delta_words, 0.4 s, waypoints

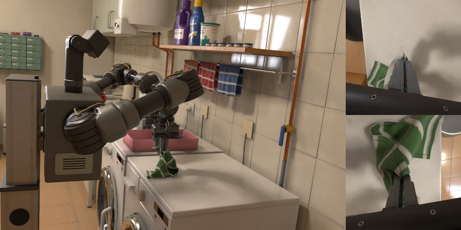R -6 425 1440, -1 99 17, -93 5 -36, 4. L -41 426 1540, 14 96 -22, 93 -5 37, 2. Base. Camera 1375, 2 18 98, 100 -8 0

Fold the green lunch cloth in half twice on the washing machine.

R right 8 down 1 near 16 tipaway 0 open 2 L right 0 tipaway 0 open 2 B500500500
